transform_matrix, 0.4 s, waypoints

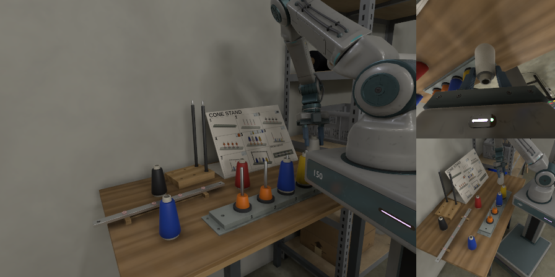R -37 -378 142, 6 29 -96, -98 21 0, 45. Base. Camera 534 410 392, -18 -96 -23, -98 20 -5
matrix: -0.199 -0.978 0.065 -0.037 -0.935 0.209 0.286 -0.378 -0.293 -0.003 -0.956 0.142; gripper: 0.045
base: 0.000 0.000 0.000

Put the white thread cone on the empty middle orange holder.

matrix: -0.200 -0.977 0.076 0.086 -0.942 0.213 0.259 -0.341 -0.269 -0.020 -0.963 0.209; gripper: 0.035
